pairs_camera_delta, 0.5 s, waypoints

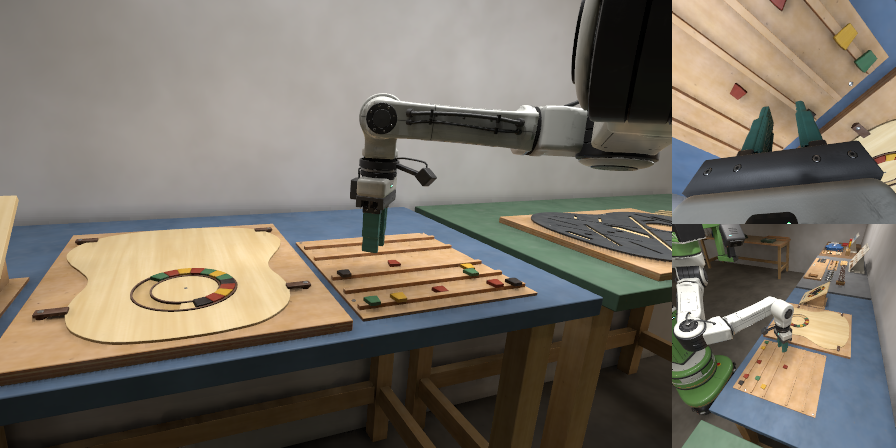R 69 33 778, -4 96 27, -35 24 -91, 34. Base. Camera 295, 4 -96 -27

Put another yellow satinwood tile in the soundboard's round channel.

position x=+161 y=+5 z=+44 rotation rx=-1.8 ry=+33.4 rz=+9.2 | base forward=+0 left=+0 turn_left=+0.0
